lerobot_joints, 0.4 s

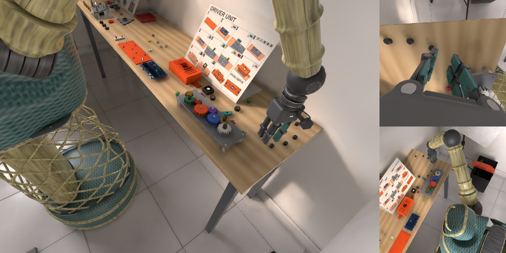R joints 144 28 -26 101 -9 -35 80, 620 -635 74, -1 0 -100, -94 33 1, 32. Torso joints 563. Base. Camera 128 -789 568, 42 50 -75, 81 -58 7
{"j1.pos": 144.1, "j2.pos": 27.6, "j3.pos": -26.0, "j4.pos": 101.5, "j5.pos": -8.6, "j6.pos": -35.4, "j7.pos": 79.5, "grip.pos": 29, "t1.pos": 563.2, "forward.pos": 0.0, "left.pos": 0.0, "turn_left.pos": 0.0}

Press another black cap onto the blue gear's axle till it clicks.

{"j1.pos": 138.1, "j2.pos": 27.8, "j3.pos": -27.0, "j4.pos": 95.8, "j5.pos": -1.2, "j6.pos": -35.4, "j7.pos": 90.0, "grip.pos": 29, "t1.pos": 562.9, "forward.pos": 0.1, "left.pos": 0.1, "turn_left.pos": 0.0}
